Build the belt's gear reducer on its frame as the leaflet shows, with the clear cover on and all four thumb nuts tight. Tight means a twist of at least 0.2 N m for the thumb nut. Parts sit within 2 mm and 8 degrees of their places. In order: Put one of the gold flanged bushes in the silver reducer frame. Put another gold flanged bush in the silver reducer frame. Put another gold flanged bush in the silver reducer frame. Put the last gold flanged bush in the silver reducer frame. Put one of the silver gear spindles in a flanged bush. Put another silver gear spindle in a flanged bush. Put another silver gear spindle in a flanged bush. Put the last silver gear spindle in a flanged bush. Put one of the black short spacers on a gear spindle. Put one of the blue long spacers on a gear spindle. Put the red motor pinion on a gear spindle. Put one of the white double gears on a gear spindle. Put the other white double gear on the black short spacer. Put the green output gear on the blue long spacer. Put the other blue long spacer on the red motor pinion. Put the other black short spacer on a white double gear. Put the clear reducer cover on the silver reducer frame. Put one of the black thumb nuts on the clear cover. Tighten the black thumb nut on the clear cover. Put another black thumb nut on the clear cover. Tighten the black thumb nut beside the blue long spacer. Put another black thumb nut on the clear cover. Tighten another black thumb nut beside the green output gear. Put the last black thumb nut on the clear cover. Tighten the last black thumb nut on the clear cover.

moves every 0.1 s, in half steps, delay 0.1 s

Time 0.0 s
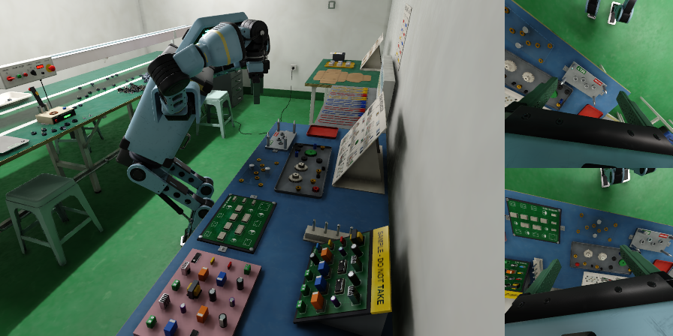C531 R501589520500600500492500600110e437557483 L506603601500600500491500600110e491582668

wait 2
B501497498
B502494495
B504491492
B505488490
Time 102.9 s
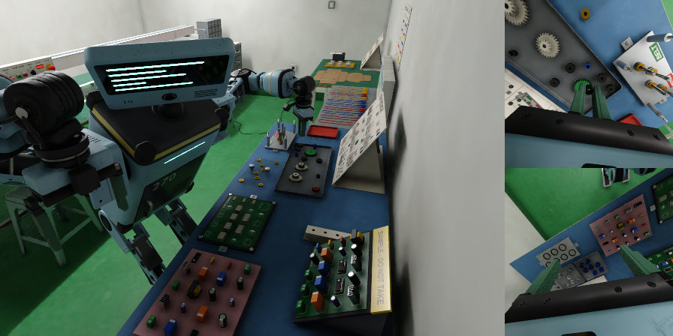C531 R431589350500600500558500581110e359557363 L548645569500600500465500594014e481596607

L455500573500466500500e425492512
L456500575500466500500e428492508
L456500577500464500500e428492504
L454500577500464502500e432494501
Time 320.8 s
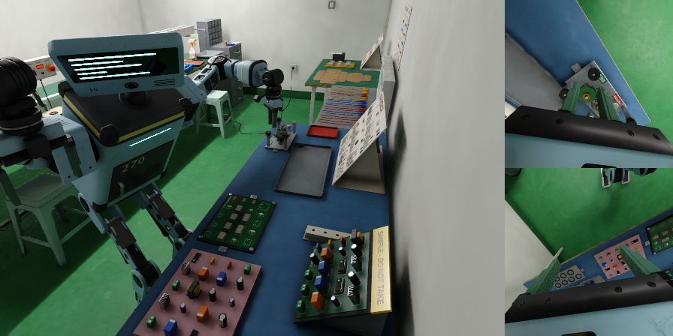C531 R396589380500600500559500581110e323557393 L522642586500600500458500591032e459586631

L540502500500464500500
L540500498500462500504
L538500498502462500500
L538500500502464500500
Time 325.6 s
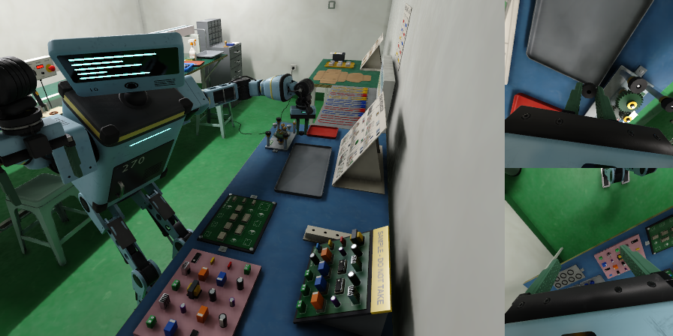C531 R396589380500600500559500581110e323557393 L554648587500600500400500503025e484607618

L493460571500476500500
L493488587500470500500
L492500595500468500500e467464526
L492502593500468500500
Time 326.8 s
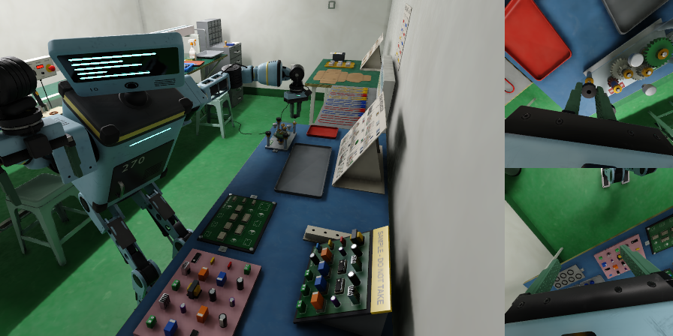C531 R396589380500600500559500581110e323557393 L550646623500600500408500462025e473595625

hold
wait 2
L500502500
L500506500
L500508500
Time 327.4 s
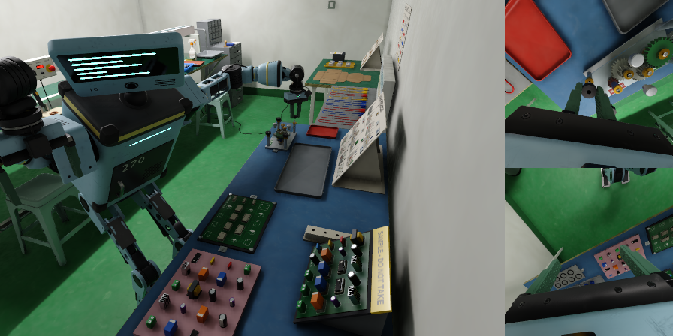C531 R396589380500600500559500581110e323557393 L550647623500600500408500462025e473595625

L498510500
L498510500
L500510500
L500510500
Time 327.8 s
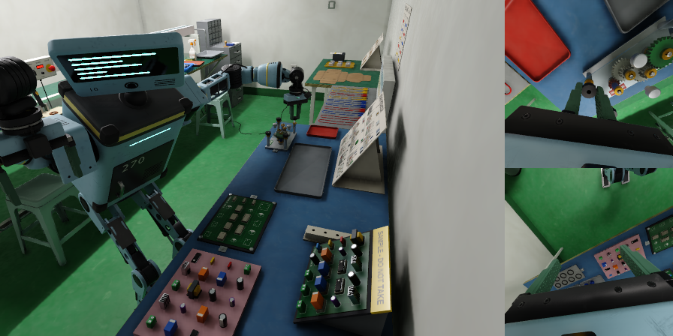C531 R396589380500600500559500581110e323557393 L550649623500600500408500462025e472595626

L500510500
L500510500
L500510500
hold
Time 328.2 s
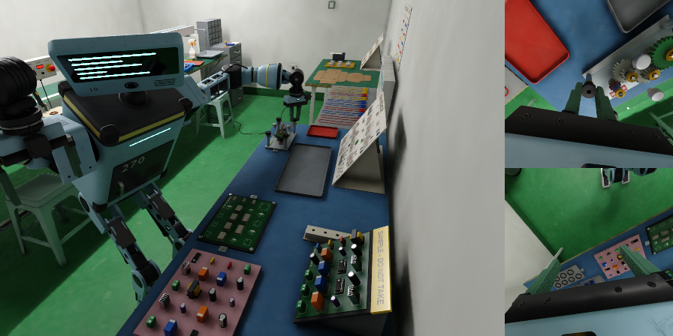C531 R396589380500600500559500581110e323557393 L550651623500600500408500462025e473595625

L502504500
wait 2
L500504500500512500500
L500504500500530500500
L502504500500556500500
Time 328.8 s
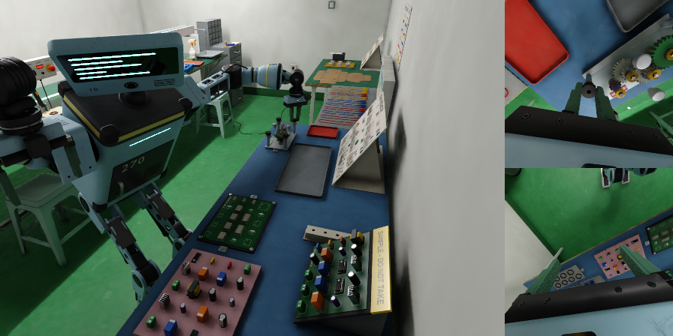C531 R396589380500600500559500581110e323557393 L550651623500600500405500468025e473595625

L502504500500578500500
L500504500500588498500
L500504500500590498500e500504502
L500504500500592500500
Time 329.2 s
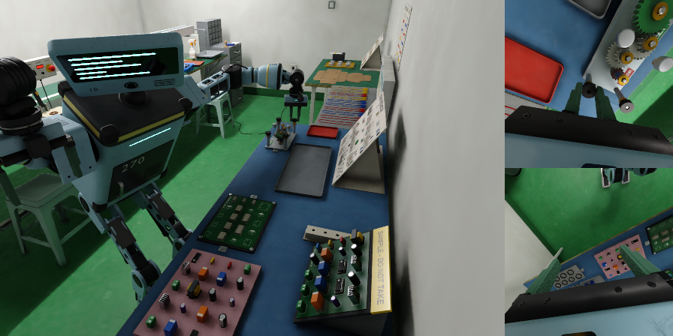C531 R396589380500600500559500581110e323557393 L550651623500600500401500516025e473595625

L500504500500592500500
L500504500500590500500
L500504500500586500500
L500504500500566500500
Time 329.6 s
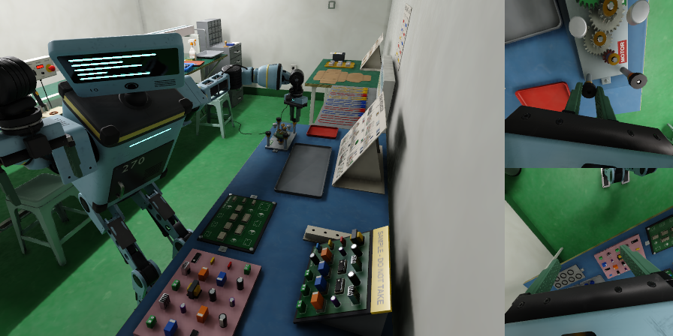C531 R396589380500600500559500581110e323557393 L550651623500600500440500580024e473595625

L500504500500542500500
L500504500500522500500
hold
hold
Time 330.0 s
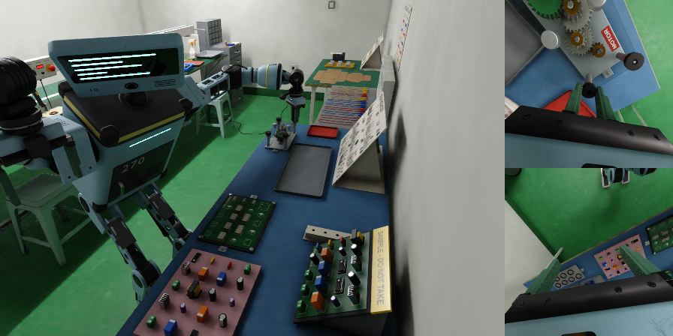C531 R396589380500600500559500581110e323557393 L550651623500600500464500593024e473595626

L500502500500488500515
L500500500500468500512
L500500500500438500500e502508502
L500498500500412500500
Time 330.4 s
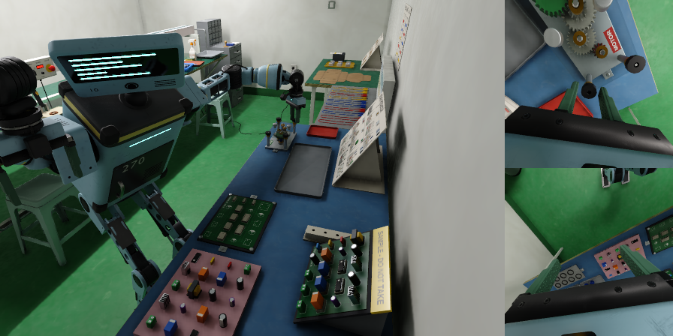C531 R396589380500600500559500581110e323557393 L550652623500600500448500585036e472596626

L502500500500400500500
L500502500500398502500
L500500498500398500500
L500500500500398500500
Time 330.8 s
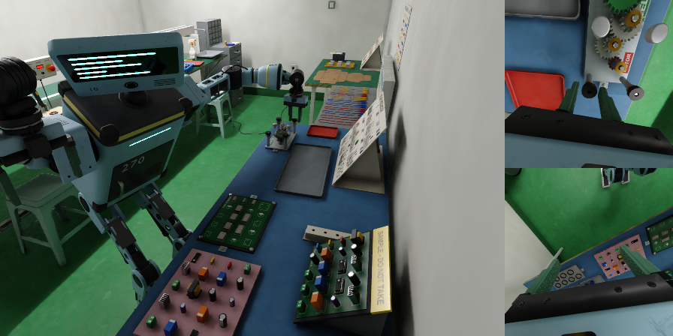C531 R396589380500600500559500581110e323557393 L550652623500600500404500527036e473595625

L500498500500398500500
L500500500500398500500
L500500500500398500500
L500500500500396500500e500502500
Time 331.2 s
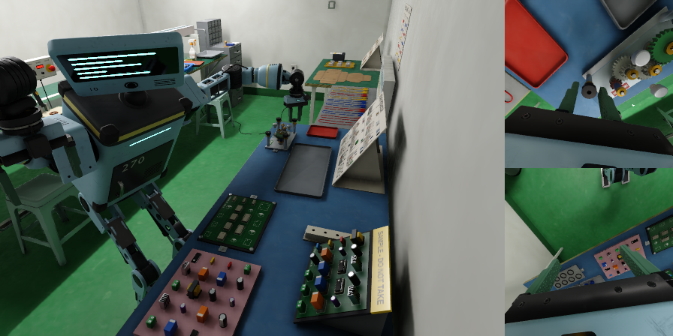C531 R396589380500600500559500581110e323557393 L550652623500600500412500452036e473594625

L500500500500396500500
L500500500500398500500
L500498500500398500500
L500500500500398500500e500504502
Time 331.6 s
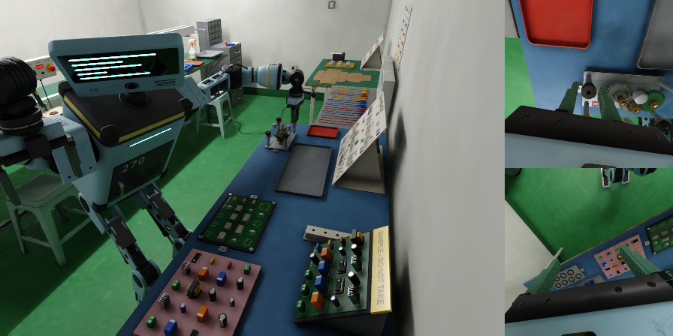C531 R396589380500600500559500581110e323557393 L550651623500600500472500404036e473594625

R500500500 L500500500500398500500
L500500500500396500500
L500502500500396502500
L500500500500398502500
